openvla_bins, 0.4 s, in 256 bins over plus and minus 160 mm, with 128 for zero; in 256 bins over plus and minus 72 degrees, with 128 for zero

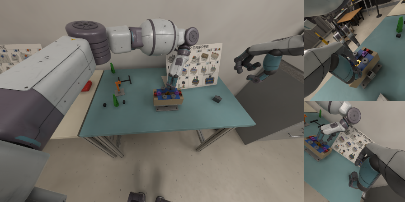R 382 -104 422, 0 63 78, -26 -75 61, 13, tips 24 34 133, 26 82 135, 9 54 93. L 123 -100 621, 0 65 76, 33 -72 62, 21, tips 34 -37 152, 35 -84 155, 7 -75 152. Base. Head 11 51. Camera 561, 0 -63 -77

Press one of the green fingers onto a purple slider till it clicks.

128 128 128 128 128 128 30 128 128 128 128 128 128 128 128 128 128 122 121 128 128 128 64 123 127 129 127 130 128 129 127 129 128 128 128 128 128
